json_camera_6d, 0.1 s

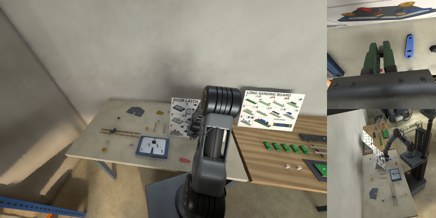R 206 200 796, 0 73 69, 100 3 -4, 11. Base. Camera 1615, 0 -73 -68
{"arm": {"position": [0.206, 0.200, 0.796], "rotation": [0.046, -0.686, 0.726, 0.999, 0.029, -0.036], "gripper": 0.011}, "base": [0.000, 0.000, 0.000]}

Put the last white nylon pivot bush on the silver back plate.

{"arm": {"position": [0.171, 0.188, 0.774], "rotation": [0.045, -0.684, 0.728, 0.999, 0.028, -0.035], "gripper": 0.000}, "base": [0.000, 0.000, 0.000]}
